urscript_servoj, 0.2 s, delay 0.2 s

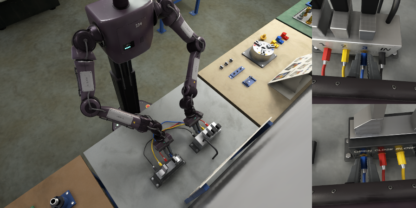R joints 41 27 -82 72 -4 -42 -98, 601 -97 55, 67 5 -74, 7 -100 1, 13. L joints 37 32 -77 77 -4 -47 -96, 586 143 56, 65 4 -76, 6 -100 0, 13. Torso joints 940. Base. Camera 840 -374 1209, -42 31 -85, 58 81 0
servoj([0.7167, 0.4697, -1.4270, 1.2521, -0.0726, -0.7379, -1.7071]) # right
rq_move(226) # right
servoj([0.6426, 0.5559, -1.3413, 1.3400, -0.0640, -0.8240, -1.6759]) # left
rq_move(226) # left
set_torso([0.940])
set_base([0.000, 0.000, 0.0000])

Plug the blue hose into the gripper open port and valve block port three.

servoj([0.7315, 0.4359, -1.4153, 1.1848, -0.0867, -0.7050, -1.7086]) # right
rq_move(255) # right
servoj([0.6599, 0.5266, -1.3297, 1.2793, -0.0812, -0.7933, -1.6803]) # left
rq_move(255) # left
